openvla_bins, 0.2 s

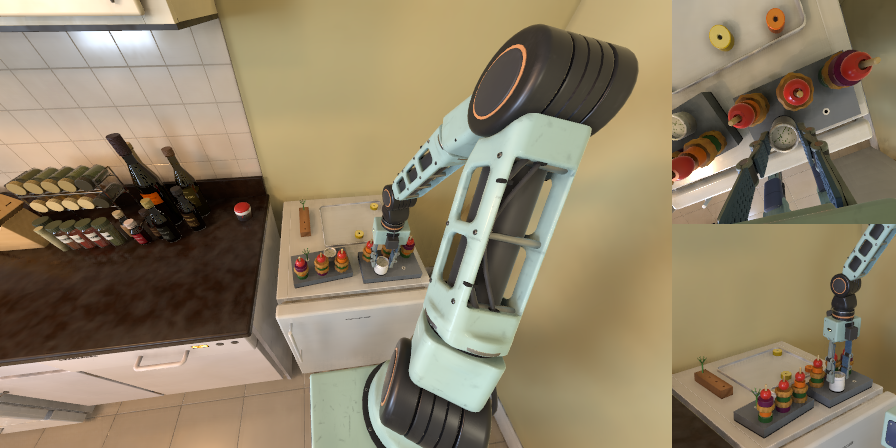R 159 126 762, 0 70 71, 100 1 -2, 45. Base. Camera 718, 0 -70 -72

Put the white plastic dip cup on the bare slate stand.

128 131 131 128 128 128 65 128 128 128
